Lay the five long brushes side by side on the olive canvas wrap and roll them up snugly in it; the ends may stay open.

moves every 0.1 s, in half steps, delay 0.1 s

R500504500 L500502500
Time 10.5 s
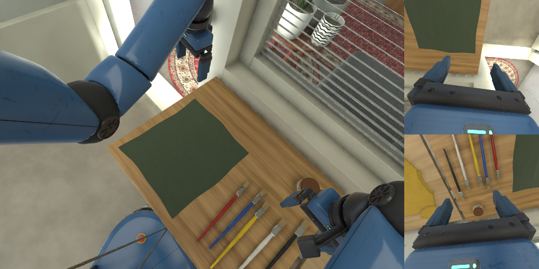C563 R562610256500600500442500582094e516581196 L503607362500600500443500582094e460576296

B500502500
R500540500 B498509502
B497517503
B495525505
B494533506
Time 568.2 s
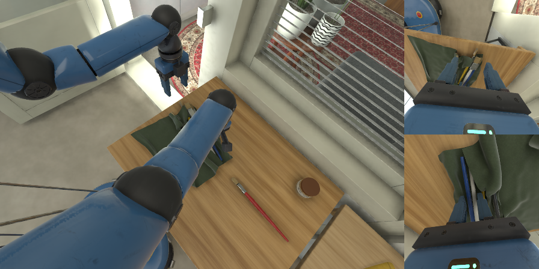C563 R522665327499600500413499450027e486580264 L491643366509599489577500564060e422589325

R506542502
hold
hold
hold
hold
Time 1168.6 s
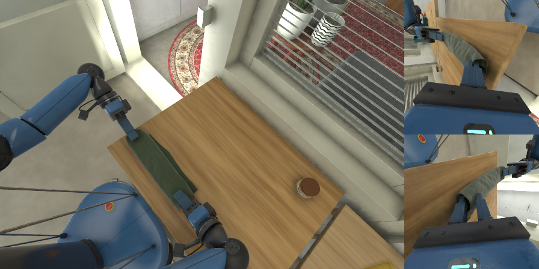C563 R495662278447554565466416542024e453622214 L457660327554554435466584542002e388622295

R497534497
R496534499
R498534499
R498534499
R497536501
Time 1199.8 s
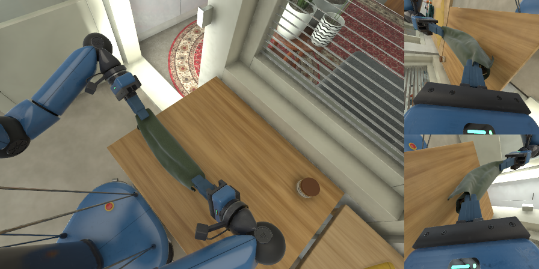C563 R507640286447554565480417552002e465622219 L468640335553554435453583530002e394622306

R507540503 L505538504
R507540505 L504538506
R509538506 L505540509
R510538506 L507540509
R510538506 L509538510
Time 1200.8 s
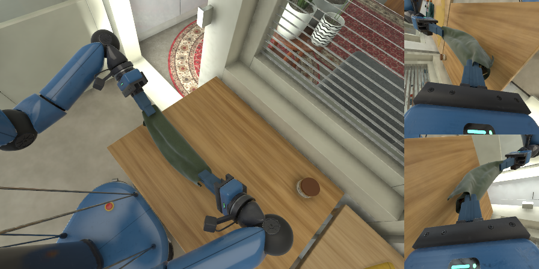C563 R512639290447554566480417552002e471621221 L473639339553554435453583530002e398621310

R521540513 L517542517
R520540514 L519542518
R521544517 L521544519
R520548514 L519548518
R517552511497502501500 L516552515499498502500
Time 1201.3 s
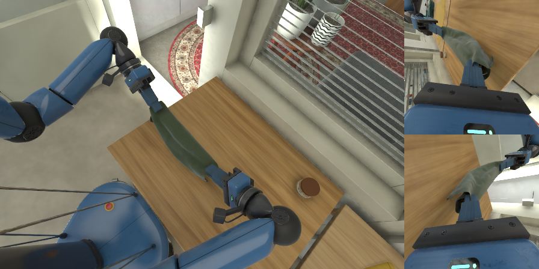C563 R517640294447553565480417552002e476620224 L478640343553554435453583530002e401620315

R513558510 L511556511499496504500
R507564505497502503500 L502562505
R499566497497504503500 L496568500499498504500
R492568493 L490568494497498503500
R485564488499502502500 L485564490
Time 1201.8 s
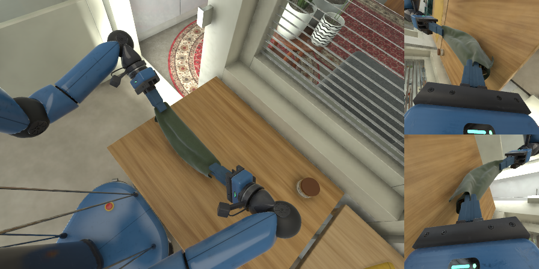C563 R519645297446554565483417554002e479619226 L481645345553554435450582528002e403619318

R482558485499502502500 L482558486499496502500
R481554482497504501500 L478554485499496504500
R479550481497504503500 L479550483499498504500
R479550481 L479550483499498504500
R481548482497502501500 L478548485
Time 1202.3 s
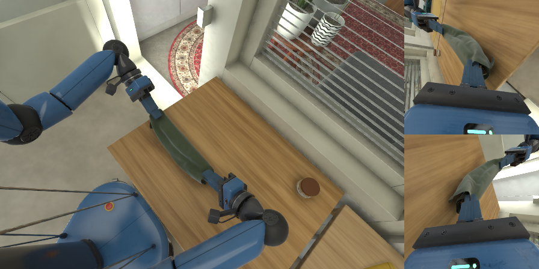C563 R514650293447554566486418555002e473621223 L476650341553554435448582525002e399621313

R481548484497502503500 L478546485497498501500
R481548484 L481544484497498503500
R483546483499502502500 L482544485499498504500
R484544485497502503500 L484546487499498504500
R484544485497502503500 L483546489
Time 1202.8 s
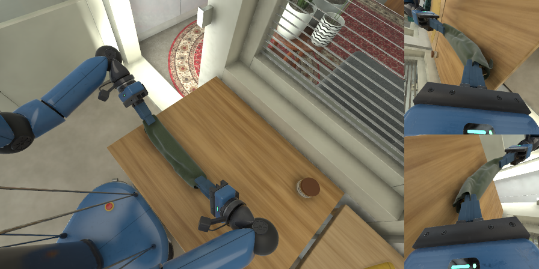C563 R509652289447554566488418557002e467621220 L471652337553554435446581523002e396621308

R488544487 L485542490497498501500
R489544489499502502500 L485542490497496503500
R489542489497502503500 L486542492
R489542489497504503500 L488540493499498504500
R491542490 L490540492
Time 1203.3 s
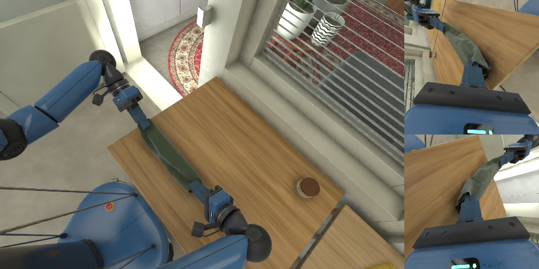C563 R505654285446554565491419559002e463622218 L467653334554554435444580520002e393622304

R493540491497502501500 L490542494499498504500
R493540491497502503500 L491542494
R494540493 L493540495497498501500
R495540496497502501500 L493540495497498503500
R495540496497502503500 L493540497499498504500
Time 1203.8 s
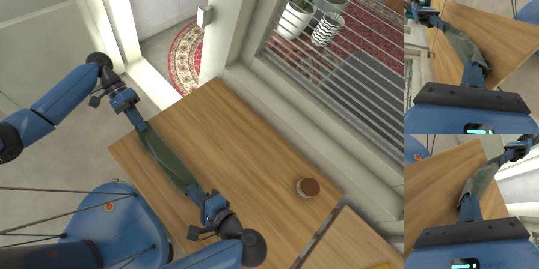C563 R503654283447554565494420560002e460622217 L465654332553554435442579518002e392622301

R496540494499504504500 L494540498499496504500
R496538494 L495538496
R498538495497502501500 L495538496499498502500
hold
R501540498
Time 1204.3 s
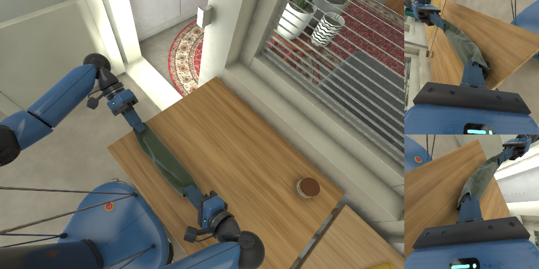C563 R502654282447554566497421562002e459622217 L463654331553554435439578515002e391622300

hold
L499540502
hold
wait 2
R502540501 L497538501
R504542501501500498500 L499540502501500498500
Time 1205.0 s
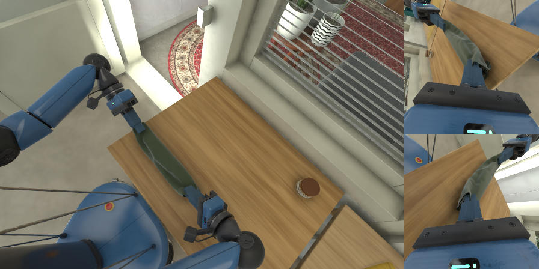C563 R502654282447554566497421562002e459622217 L463654331553554435439578515002e390622300

R506542502501498498500 L501540503501502498500
R506544502 L502542505
R506544502501500498500 L506544507503500499500
R507546505501500498500 L508544507503500499500
R508546507501498498500 L508544507
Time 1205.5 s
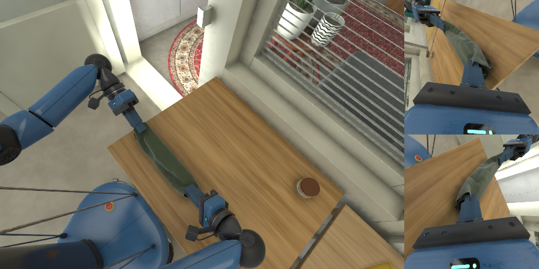C563 R503655283447554566495421561002e460622217 L464655331553554435440579517002e391622300

R510546506 L506546507501502498500
R510546506501500498500 L506548507
R509548506501500498500 L508548507503500499500
R506548502501500498500 L506548507503500499500
R506546502503498499500 L502546505
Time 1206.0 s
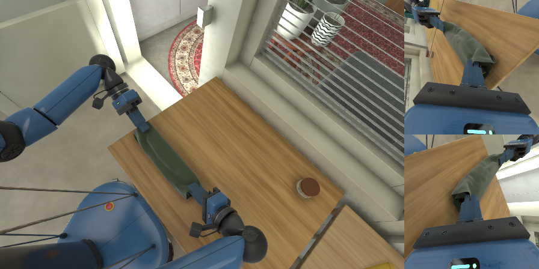C563 R505657285447554565493420560002e463622218 L466657333553554435442579518002e392622303

R504544501 L500544504501502498500
R504542501501500498500 L501544503
R504542500 L501542503
R503542499501500498500 L501540503503500499500
R503540499
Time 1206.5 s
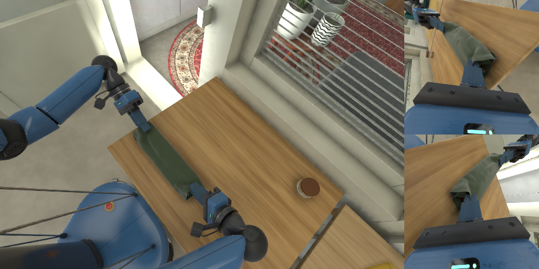C563 R505658285447553566492420559002e464622218 L467658334553554435443580519002e393622304

hold
hold
R502542501501498498500 L500542500
R504544501501498496500 L502544501503502499500
R503544503501498496500 L504542501503504497500
R501544503501498496515 L503542503503502497514
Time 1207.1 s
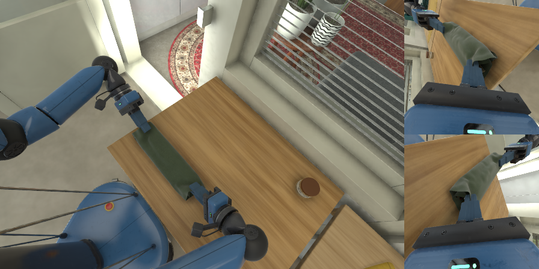C563 R506659286447554565490419558002e464622219 L467659334553554435444580522002e393622304

R501542503503498497508 L502538501501502496507
R500536504503498497516 L502534501501502496514
R500534504501498496500 L504534500503502497500
R501534503501498496517 L504534500503502497505
R503538499503496497500 L501538503503504497500
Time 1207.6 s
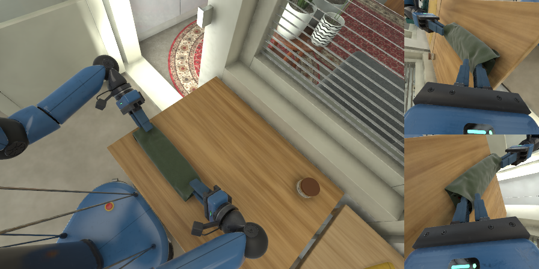C563 R506659287447554565486418556021e465622219 L468658334553554435447581525019e394622305

R506540496506496496503 L498540506504504495503
R507542492505496493500 L495540507504504495500
R507540492505494493500 L493540506505506493500
R508540490505494493500 L493540508506506491500
R510542487507494492500 L491540507507506492500
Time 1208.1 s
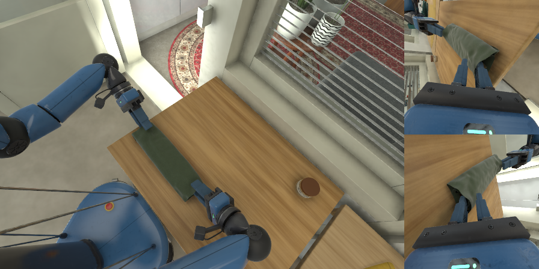C563 R508659285447554565479417551024e466622219 L467658336553554435453583531022e394622305

R508542484507492492500 L490542509507508492500
R508542486507492492500 L488542508507508492505
R507542488506494491500 L491542507507506492500
R506542485505494493500 L491540505505506493500
R506542485505494493500 L490542505504506495500
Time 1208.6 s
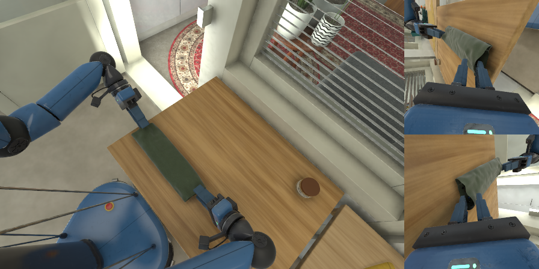C563 R510660281447554565470416544024e467622219 L465658338553554435462584539025e394622306

R505542487504496495500 L490542505504504495497
R503542493501498496500 L495542502503502497500
R501540498
hold
hold
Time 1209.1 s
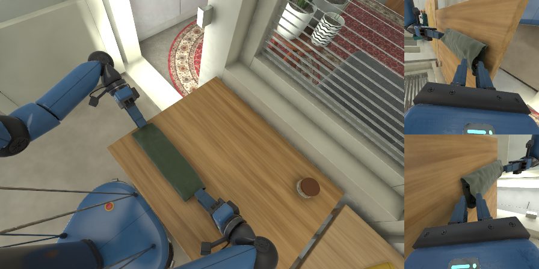C563 R511660279447554565466416541024e467622219 L463659338553554435465584542024e394622306

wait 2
R503536503499500502500 L506538502496496505500
R503534508499502504500 L510538506492492510500
R505534510 L513540510489490511500
R503534510497502503500 L513542510489490511500
R501534509497502503500 L510542506492492510500
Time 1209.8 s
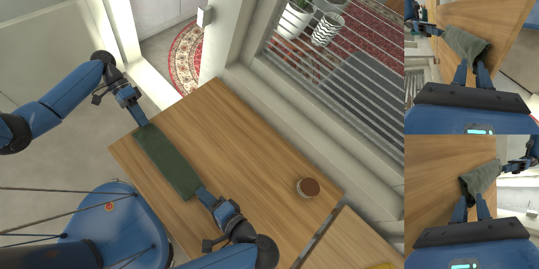C563 R512659281446554565467416542024e468621219 L465659340553554435458584536024e395621308

R499536508499502502500 L507540503495494507500
R500538506499502502500 L506540500498496506500
R500538504 L508540501496496505500
R500538504499502502500 L507542503496496505500
R500538506499502502500 L506542502497496503500
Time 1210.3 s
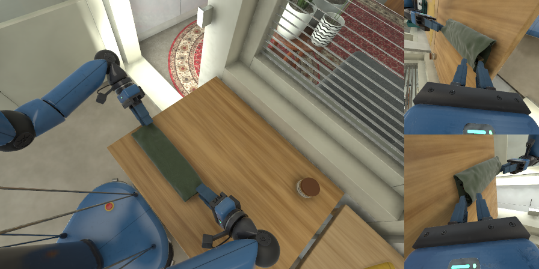C563 R512658283446554565470416545024e469621220 L467659341553554435451582528024e396621310

hold
R499538502 L500540500
hold
hold
R497540503 L503540499
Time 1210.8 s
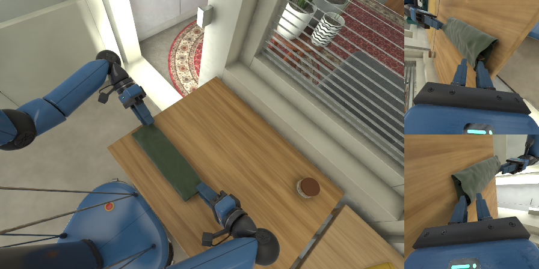C563 R512658284447553565471416545024e469621220 L468659341554554435449582526024e397621310

R496540505 L505540498
R495540507 L508542497
R495540507 L506542496
R496540505 L504540495
R496540505 L504538495
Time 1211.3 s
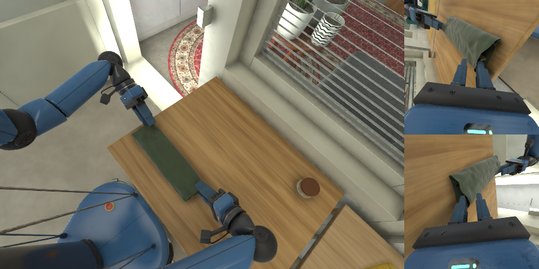C563 R511658285447553565471416545024e468621220 L470660340553554435449582526024e397621310

R494542504 L504538495
R494542504 L504538495
R496538505 L504536495
R497538503 L504534495
R497538503 L504534495
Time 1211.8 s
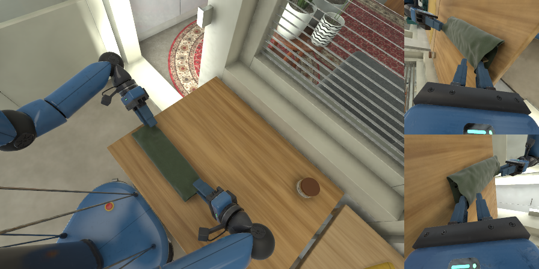C563 R510658286447553565471416545024e468621220 L471659339553554435449582526024e397621310

R497538503 L504534495
hold
hold
hold
R501540498500500500495 L501542498499500502495
R501542498 L501542498499500502490
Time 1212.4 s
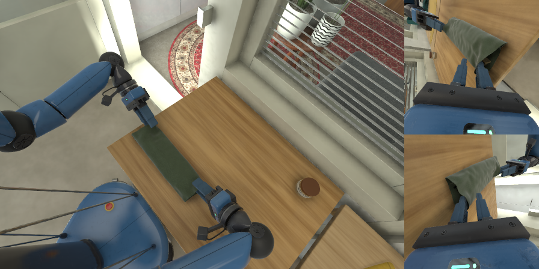C563 R509658287447553565471416545024e467621220 L472658338553554435449582526024e397621309

R501544498498500499493 L501542498500500500500
R500544500498500499493 L499542497500500500493
R500544500 L498544499
R501544496500500500496 L497544501500500500493
R503544497 L497544501
